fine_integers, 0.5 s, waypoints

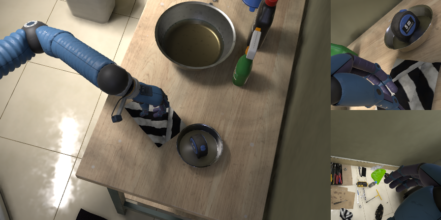R 688 103 1106, 0 0 -100, 100 0 0, 116, tips 15 -27 139, 23 111 142, 6 111 142, -11 112 137. L 288 932 937, 0 2 -100, -40 -92 -1, 27, tips 15 -17 145, 23 -59 143, 6 -60 142, -10 -60 137. Camera 746 693 2107, -35 22 -91, 47 88 4
68842,10294,110595,-22199,-22225,53,11620,1503,-2704,13871,2305,11073,14222,605,11099,14213,-1055,11153,13745,28754,93191,93719,-30624,6308,52,2690,1525,-1742,14476,2313,-5906,14266,597,-5957,14219,-1041,-6027,13748

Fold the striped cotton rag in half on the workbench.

68857,10279,110581,-22199,-22222,69,11620,1502,-2701,13873,2305,11069,14224,606,11094,14215,-1056,11148,13747,27512,92826,92877,-30333,7993,17,1886,1528,-2355,14471,2312,-5669,14264,596,-5733,14217,-1040,-5773,13745
